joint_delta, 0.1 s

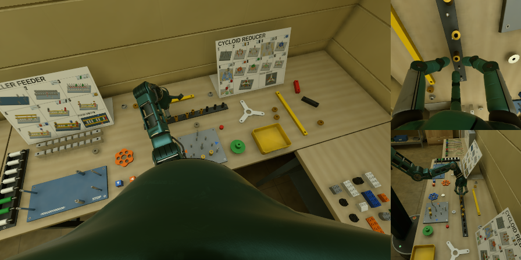R joints -18 31 73 -29 -77 -133, 590 112 78, 0 0 -100, -87 49 0, 29, tips 0 -23 152, 20 11 153, -20 11 152. Torso joints 716. Base. Camera 95 -5 792, 48 -4 -88, -8 -100 0

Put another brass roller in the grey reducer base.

R501496496506515490501t500500500i500500500m500500500 B500500500
